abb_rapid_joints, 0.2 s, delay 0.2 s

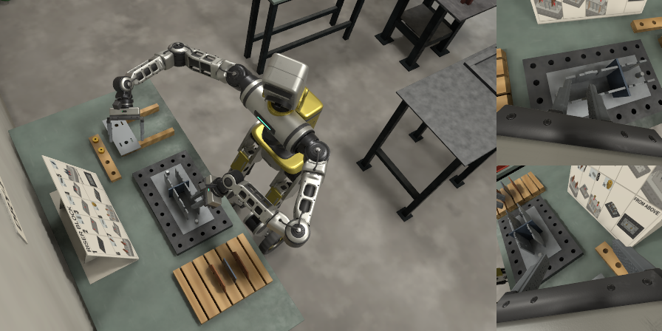R joints 53 71 -47 88 -64 63 -53, 518 -326 160, 42 65 -64, 84 -54 0, 108. L joints 78 38 -85 123 -131 69 56, 453 35 118, 54 -34 -77, -55 -84 -1, 28. Torso joints 407. Base. Camera 909 611 1658, -40 -32 -86, -76 63 12
T_ROB_R: MoveAbsJ [53.2,70.9,-46.8,87.6,-63.6,63.2,-52.8], vmax, fine, tool0;
T_ROB_R: g_MoveTo 107.8;
T_ROB_L: MoveAbsJ [77.5,37.9,-84.5,122.5,-131.5,69.5,55.6], vmax, fine, tool0;
T_ROB_L: g_MoveTo 27.5;
Set_torso [407.3];
Set_base [0.0,0.0,0.0];

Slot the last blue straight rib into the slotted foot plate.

T_ROB_R: MoveAbsJ [53.2,70.9,-46.8,87.6,-63.7,63.2,-52.8], vmax, fine, tool0;
T_ROB_L: MoveAbsJ [77.8,55.4,-83.7,119.3,-108.9,52.4,17.3], vmax, fine, tool0;
